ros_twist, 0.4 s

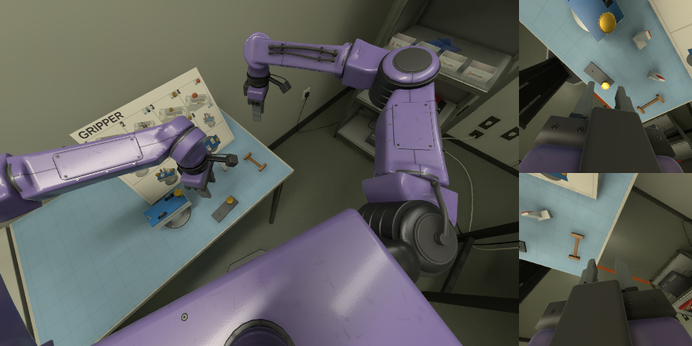R 577 -253 165, 0 1 -100, 77 -64 0, 34. L 387 6 143, 0 1 -100, 84 -55 -1, 40. Camera 110 -30 627, 45 -22 -87, -44 -90 0

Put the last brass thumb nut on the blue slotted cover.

right_twist: {linear: {x: 0.002, y: -0.013, z: -0.041}, angular: {x: 0.00, y: 0.00, z: 0.00}}
right_gripper: {position: 0.034}
left_twist: {linear: {x: -0.036, y: -0.073, z: -0.131}, angular: {x: 0.02, y: 0.00, z: 1.50}}
left_gripper: {position: 0.040}
